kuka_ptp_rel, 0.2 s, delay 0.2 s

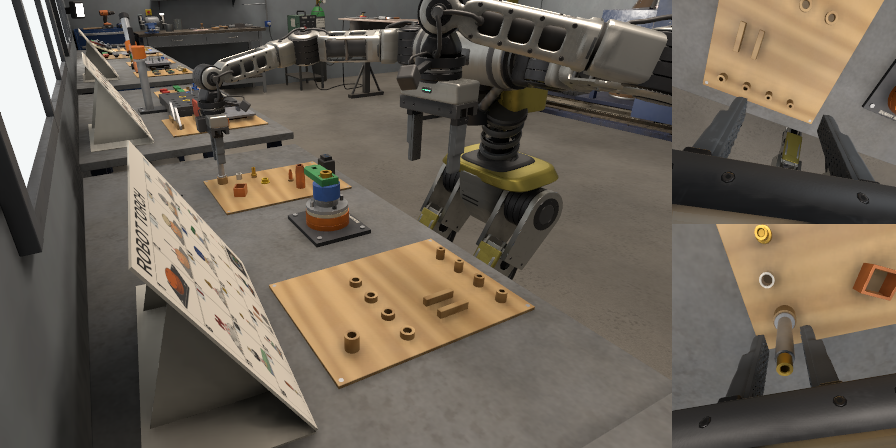R joints 90 44 -103 56 -82 80 11, 561 -378 860, 0 0 -100, 0 100 0, 32. L joints 102 68 -85 117 102 -103 -120, 371 287 1010, 0 0 -100, 17 -99 0, 70. Torso joints 368. Base. Camera 814 836 1236, -40 -81 -44, -89 45 -2

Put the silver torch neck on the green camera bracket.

R: GRIP(0.1)
